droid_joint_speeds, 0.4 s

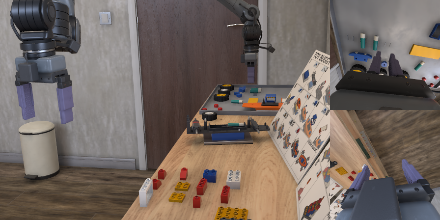R joints 2 8 34 100 18 -107 18, 359 -523 984, 0 0 -100, -94 -34 0, 94. L joints -54 41 31 78 -53 -19 -111, 37 626 834, 1 -1 -100, 54 -84 1, 25. Torso joints 613. Base. Camera 1164 -918 1207, -72 65 -25, 68 73 -5

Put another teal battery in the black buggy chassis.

[0.00, 0.00, 0.00, 0.00, 0.00, 0.00, 0.00, 0.00, 0.14, 0.15, -0.09, -0.39, 0.02, 0.19, -0.16, 0.74, 0.000, 0.000, 0.000, 0.000]
